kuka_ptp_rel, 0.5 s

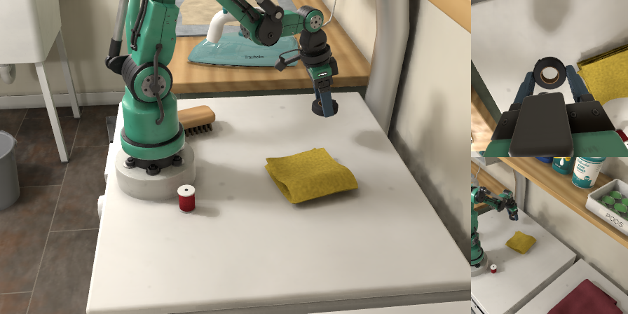R joints -19 17 134 -5 76 19, 334 101 934, 26 1 -97, 0 -100 0, 51. Camera 59 -775 1428, 9 82 -57, 99 -11 1

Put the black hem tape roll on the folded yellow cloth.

PTP_REL {A1 16.68, A2 -20.19, A3 3.45, A4 4.37, A5 -0.72, A6 -17.23}
GRIP(40.7)
